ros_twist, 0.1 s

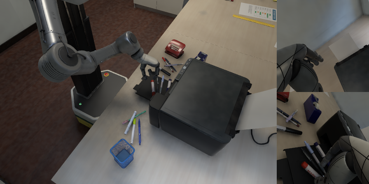R 518 -130 103, 14 -21 -97, 85 53 1, 15, tips 15 28 134, 16 72 136, 7 47 80, -11 43 71. L 674 -22 564, 0 0 -100, -100 0 0, 104, tips 9 10 133, 25 -112 135, 6 -113 135, -11 -113 131. Camera 777 -736 829, -29 54 -79, 88 48 0

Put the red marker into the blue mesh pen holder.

right_twist: {linear: {x: 0.000, y: 0.011, z: -0.023}, angular: {x: 0.00, y: 0.00, z: 0.00}}
right_gripper: {position: 0.015}
right_thumb: {thumb_x: 0.000, thumb_y: 0.000, thumb_z: 0.000}
right_index: {index_x: 0.000, index_y: 0.000, index_z: 0.000}
right_middle: {middle_x: 0.000, middle_y: 0.000, middle_z: 0.000}
right_ring: {ring_x: 0.000, ring_y: 0.000, ring_z: 0.000}
left_twist: {linear: {x: 0.000, y: 0.001, z: 0.000}, angular: {x: 0.00, y: 0.00, z: 0.00}}
left_gripper: {position: 0.104}
left_thumb: {thumb_x: 0.000, thumb_y: 0.000, thumb_z: 0.000}
left_index: {index_x: 0.000, index_y: 0.000, index_z: 0.000}
left_middle: {middle_x: 0.000, middle_y: 0.000, middle_z: 0.000}
left_ring: {ring_x: 0.000, ring_y: 0.000, ring_z: 0.000}
